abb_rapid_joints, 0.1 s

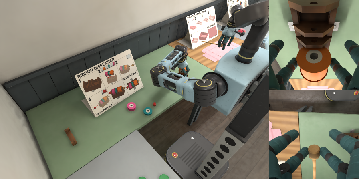R joints 57 109 -32 138 116 -99 -54, 278 -344 288, 0 0 -100, -1 100 0, 48, tips 19 -33 131, 19 32 131, -19 16 134, -19 -17 134. L joints 71 3 -86 81 -104 73 74, 421 -137 79, -1 -30 -95, 100 -5 0, 99, tips 19 58 131, 19 -58 131, -19 -34 134, -19 34 134. Torso joints 680. Base. Camera -117 772 922, 53 -44 -72, -65 -76 -1
T_ROB_R: MoveAbsJ [57.1,108.8,-32.3,138.3,116.2,-99.1,-53.8], vmax, fine, tool0;
T_ROB_R: g_MoveTo 48.4;
T_ROB_R: Set_thumb [18.6,-32.6,130.8];
T_ROB_R: Set_index [18.6,32.0,131.0];
T_ROB_R: Set_middle [-18.6,16.3,133.5];
T_ROB_R: Set_ring [-18.6,-16.8,133.7];
T_ROB_L: MoveAbsJ [71.2,3.2,-86.3,81.4,-104.3,72.5,74.2], vmax, fine, tool0;
T_ROB_L: g_MoveTo 99.1;
T_ROB_L: Set_thumb [18.6,57.7,131.4];
T_ROB_L: Set_index [18.6,-57.6,131.0];
T_ROB_L: Set_middle [-18.6,-34.5,134.1];
T_ROB_L: Set_ring [-18.6,34.3,134.2];
Set_torso [679.6];
Set_base [0.0,0.0,0.0];

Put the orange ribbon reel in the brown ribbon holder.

T_ROB_R: MoveAbsJ [57.1,108.9,-32.4,138.3,116.2,-99.1,-53.9], vmax, fine, tool0;
T_ROB_R: g_MoveTo 48.6;
T_ROB_R: Set_thumb [18.6,-32.8,130.8];
T_ROB_R: Set_index [18.6,32.3,131.1];
T_ROB_R: Set_middle [-18.6,4.1,129.7];
T_ROB_R: Set_ring [-18.6,-4.3,129.7];
T_ROB_L: MoveAbsJ [68.8,5.1,-86.8,82.3,-105.5,68.9,73.1], vmax, fine, tool0;
T_ROB_L: g_MoveTo 98.9;
T_ROB_L: Set_thumb [18.6,57.5,130.9];
T_ROB_L: Set_index [18.6,-58.1,131.1];
T_ROB_L: Set_middle [-18.6,-19.9,132.5];
T_ROB_L: Set_ring [-18.6,19.7,132.5];
Set_base [-0.1,0.0,0.0];
